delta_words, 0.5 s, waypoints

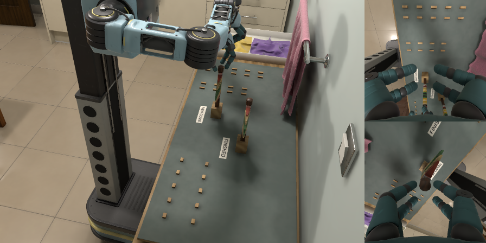R 147 732 1158, 0 100 0, -93 0 -37, 30, tips 18 -23 131, 19 23 131, -19 23 131, -19 -24 131. L 194 729 1315, 0 100 0, 98 0 -22, 26, tips 19 21 109, 19 -21 109, -19 -21 109, -19 21 109. Base. Camera 976, 1 66 75, 100 -2 0

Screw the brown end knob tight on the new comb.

R left 2 near 1 ccw 8 close 29t500516497i500478494m500479494r500522494 L right 0 tipaway 0 open 1t500500500i500500500m500500500r500500500 B500500500
